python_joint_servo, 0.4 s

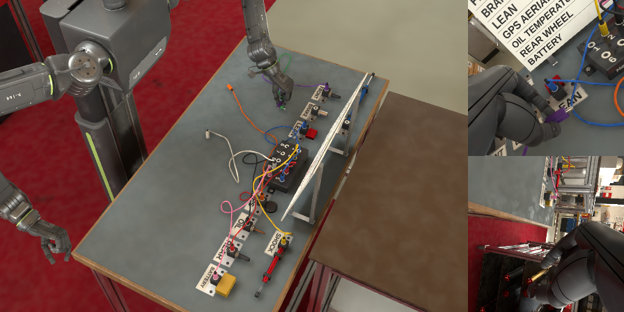R joints 51 121 -131 112 -106 -42 123, 156 -554 150, 44 -55 -71, 78 62 0, 12, tips 13 22 105, 13 57 105, 6 36 62, -8 34 56, -18 33 50. L joints 65 73 -106 117 19 -39 83, 435 282 102, 0 -9 -100, -100 3 0, 2, tips 12 -28 104, 13 -49 106, 5 -37 56, -9 -35 50, -18 -34 45. Torso joints 791. Base. Camera 900 -897 1381, -31 55 -78, 89 46 -3
right.servo_j([0.882, 2.111, -2.282, 1.955, -1.857, -0.735, 2.144])
right.gripper.move(0.012)
right.move_thumb(0.013, 0.022, 0.105)
right.move_index(0.013, 0.057, 0.105)
right.move_middle(0.006, 0.036, 0.062)
right.move_ring(-0.008, 0.034, 0.056)
right.move_little(-0.018, 0.033, 0.050)
left.servo_j([1.135, 1.266, -1.858, 2.047, 0.323, -0.683, 1.451])
left.gripper.move(0.002)
left.move_thumb(0.012, -0.028, 0.104)
left.move_index(0.013, -0.049, 0.106)
left.move_middle(0.005, -0.037, 0.056)
left.move_ring(-0.009, -0.035, 0.050)
left.move_little(-0.018, -0.034, 0.045)
torso.move(0.791)
base.move(0.000, 0.000, 0.000)

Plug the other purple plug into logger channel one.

right.servo_j([0.880, 2.114, -2.278, 1.957, -1.858, -0.734, 2.146])
right.move_middle(0.005, 0.037, 0.062)
right.move_ring(-0.008, 0.034, 0.055)
left.servo_j([1.266, 1.182, -1.956, 2.086, 0.338, -0.799, 1.179])
left.gripper.move(0.000)
left.move_thumb(0.012, -0.036, 0.102)
left.move_index(0.014, -0.042, 0.104)
torso.move(0.790)
